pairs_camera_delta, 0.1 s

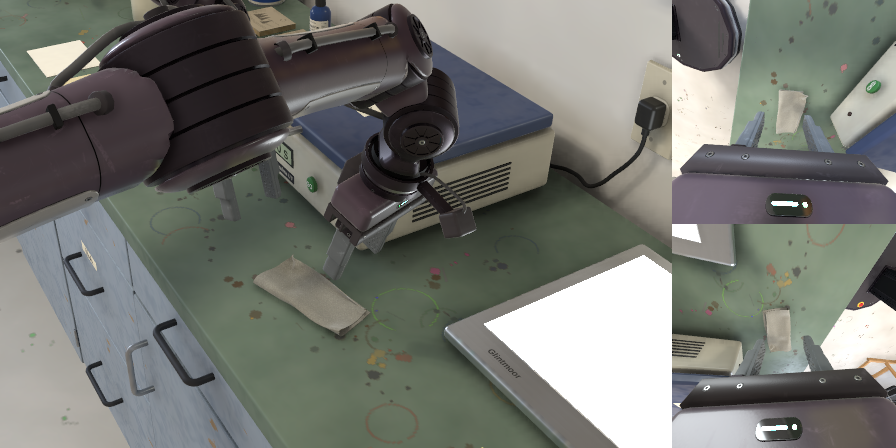R 20 31 976, -27 63 72, -67 42 -61, 55. L -99 -30 1063, 17 89 42, 67 -42 61, 55. Camera 706, 1 -82 -58

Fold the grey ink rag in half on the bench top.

R: position x=+0 y=-1 z=+1 | L: position x=+0 y=-1 z=-1
